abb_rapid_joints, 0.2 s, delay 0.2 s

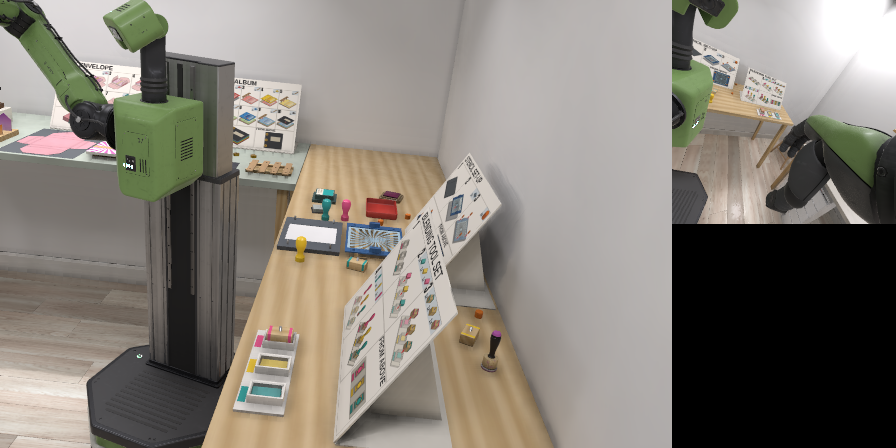R joints 15 133 106 74 117, 331 -237 379, -4 21 -98, 31 93 19, 60, tips 15 9 125, 24 84 125, 6 84 125, -10 40 66. Torso joints 556. Base. Camera 1271 909 675, -88 -28 -39, -34 93 10
MoveAbsJ [14.5,133.3,106.4,74.5,116.8], vmax, fine, tool0;
g_MoveTo 59.6;
Set_thumb [14.7,9.4,124.7];
Set_index [23.8,83.8,125.2];
Set_middle [6.2,84.0,125.3];
Set_ring [-9.9,40.1,65.8];
Set_torso [556.4];
Set_base [0.0,0.0,0.0];

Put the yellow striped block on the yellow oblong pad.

MoveAbsJ [14.6,133.3,106.5,74.3,116.9], vmax, fine, tool0;
g_MoveTo 59.5;
Set_thumb [14.9,10.4,124.1];
Set_index [23.7,83.3,125.1];
Set_middle [6.3,84.7,125.3];
Set_base [39.4,3.9,11.5];
